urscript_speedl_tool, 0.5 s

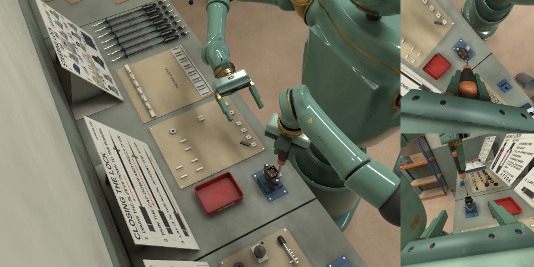R 92 923 715, 41 35 -84, -90 -1 -44, 95. L 183 882 538, 0 100 1, 86 1 -51, 29. Base. Camera 1919, -4 82 57, 100 5 0

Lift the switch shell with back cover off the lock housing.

speedl(in_tool([0.000, 0.000, 0.000, 0.00, 0.00, 0.00]), a=5) # right
rq_move(34) # right
speedl(in_tool([0.001, 0.004, -0.001, -0.01, 0.00, 2.16]), a=5) # left
rq_move(255) # left
set_base([0.000, 0.000, 0.000])
